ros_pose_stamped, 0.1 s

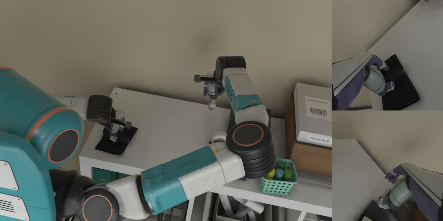R 576 -373 173, 0 0 -100, 97 26 0, 54, tips 15 13 122, 24 82 123, 6 82 123, -9 32 78, -18 32 71. L 486 -88 17, 0 -1 -100, -100 6 0, 20, tips 15 -29 121, 24 -60 122, 6 -68 122, -8 -32 78, -18 -32 70. Camera -514 -384 1004, 76 10 -64, 20 -98 8
right_pose: {position: {x: 0.5757, y: -0.3729, z: 0.1734}, orientation: {x: -0.608, y: -0.794, z: 0.000, w: 0.001}}
right_gripper: {position: 0.0542}
right_thumb: {thumb_x: 0.0149, thumb_y: 0.0129, thumb_z: 0.1219}
right_index: {index_x: 0.0238, index_y: 0.0822, index_z: 0.1232}
right_middle: {middle_x: 0.0063, middle_y: 0.0821, middle_z: 0.1233}
right_ring: {ring_x: -0.0087, ring_y: 0.0316, ring_z: 0.0782}
right_little: {little_x: -0.0183, little_y: 0.0320, little_z: 0.0705}
left_pose: {position: {x: 0.4865, y: -0.0883, z: 0.0166}, orientation: {x: 0.685, y: -0.729, z: 0.001, w: 0.003}}
left_gripper: {position: 0.0201}
left_thumb: {thumb_x: 0.0146, thumb_y: -0.0286, thumb_z: 0.1214}
left_index: {index_x: 0.0240, index_y: -0.0596, index_z: 0.1223}
left_middle: {middle_x: 0.0065, middle_y: -0.0678, middle_z: 0.1224}
left_ring: {ring_x: -0.0082, ring_y: -0.0316, ring_z: 0.0780}
left_little: {little_x: -0.0181, little_y: -0.0321, little_z: 0.0705}

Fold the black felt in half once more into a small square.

right_pose: {position: {x: 0.5761, y: -0.3731, z: 0.1732}, orientation: {x: -0.608, y: -0.794, z: 0.000, w: 0.001}}
right_thumb: {thumb_x: 0.0146, thumb_y: 0.0132, thumb_z: 0.1223}
right_index: {index_x: 0.0237, index_y: 0.0821, index_z: 0.1231}
right_ring: {ring_x: -0.0087, ring_y: 0.0317, ring_z: 0.0773}
right_little: {little_x: -0.0179, little_y: 0.0320, little_z: 0.0703}
left_pose: {position: {x: 0.4819, y: -0.0870, z: 0.0112}, orientation: {x: 0.685, y: -0.729, z: -0.003, w: 0.005}}
left_gripper: {position: 0.0135}
left_thumb: {thumb_x: 0.0146, thumb_y: -0.0308, thumb_z: 0.1217}
left_index: {index_x: 0.0242, index_y: -0.0554, index_z: 0.1215}
left_middle: {middle_x: 0.0065, middle_y: -0.0638, middle_z: 0.1228}
left_ring: {ring_x: -0.0082, ring_y: -0.0315, ring_z: 0.0774}
left_little: {little_x: -0.0178, little_y: -0.0327, little_z: 0.0712}
